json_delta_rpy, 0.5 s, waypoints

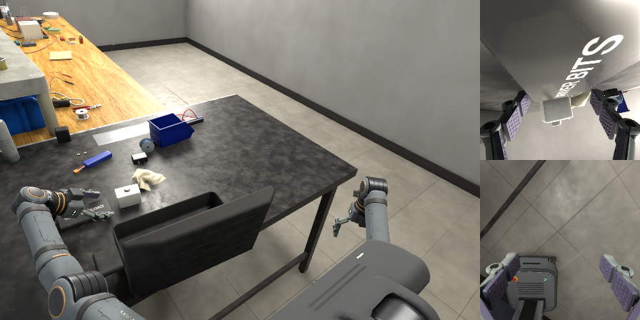R 641 -216 740, 0 0 -100, 0 -100 0, 106. L 562 632 803, 67 -41 -61, 63 76 17, 86. Camera -96 154 1542, 81 5 -59, 12 -99 8

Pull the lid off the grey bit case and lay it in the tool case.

{"right": {"position": {"x": 0.1, "y": 0.1, "z": -0.2}}, "left": {"position": {"x": 1.0, "y": -0.2, "z": 2.3}, "rotation": {"roll": -0.1, "pitch": 0.1, "yaw": -0.5}}}
